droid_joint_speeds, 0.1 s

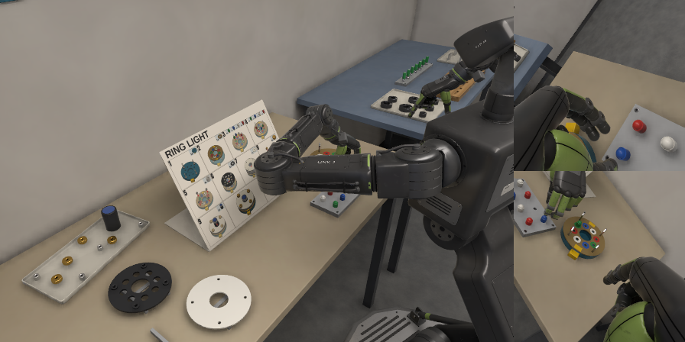R joints 91 85 -68 137 102 -68 10, 329 -231 1039, 0 2 -100, 71 71 1, 72, tips 15 -12 123, 15 105 124, 7 44 75, -10 40 66, -21 39 60. L joints 76 43 -78 109 103 -65 -39, 391 63 914, 0 0 -100, 17 99 0, 27, tips 15 -26 125, 24 -68 125, 6 -68 126, -10 -40 66, -21 -39 60. Torso joints 385. Base. Camera -368 868 1614, 71 -44 -55, -54 -84 -2

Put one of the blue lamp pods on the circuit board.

[0.00, 0.00, 0.00, 0.00, 0.00, 0.00, 0.00, 0.25, 0.000, 0.000, 0.000, 0.000, 0.000, 0.000, 0.000, 0.000, 0.000, 0.000, 0.000, 0.000, 0.000, 0.000, 0.000, -0.09, 0.00, -0.04, -0.02, -0.07, 0.06, -0.05, 0.71, 0.000, 0.000, 0.000, 0.000, 0.000, 0.000, 0.000, 0.000, 0.000, 0.000, 0.000, 0.000, 0.000, 0.000, 0.000, 0.000, 0.000, 0.000, 0.00]
